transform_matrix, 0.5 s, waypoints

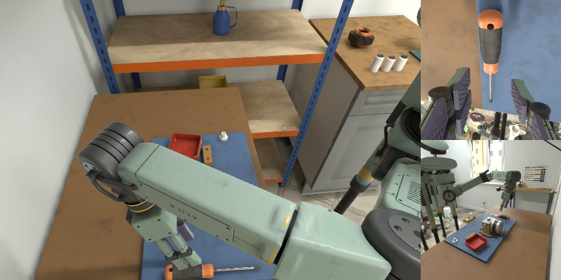R 708 31 122, -31 23 -92, -14 -97 -19, 44. Camera 710 239 632, -16 -67 -73, -97 23 0
matrix: 0.940 -0.140 -0.311 0.708 -0.069 -0.971 0.229 0.031 -0.334 -0.194 -0.922 0.122; gripper: 0.044

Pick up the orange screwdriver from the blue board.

matrix: 0.940 -0.140 -0.311 0.711 -0.069 -0.971 0.228 0.047 -0.334 -0.193 -0.923 0.041
